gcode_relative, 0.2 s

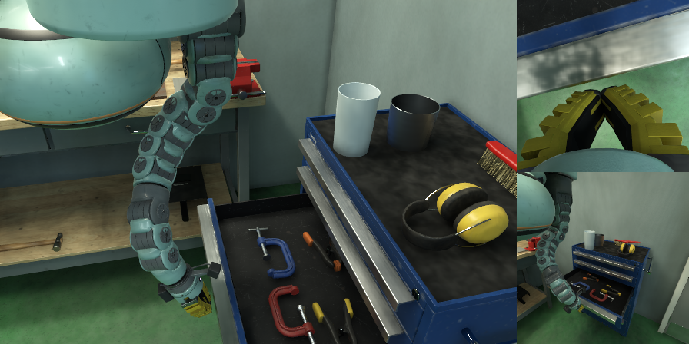R 179 -159 64, 43 -3 -90, -10 -99 -1, 0. Camera 143 -827 894, 19 80 -57, 97 -23 1

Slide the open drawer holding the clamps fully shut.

G91 G1 X0.2 Y-0.3 Z-0.3
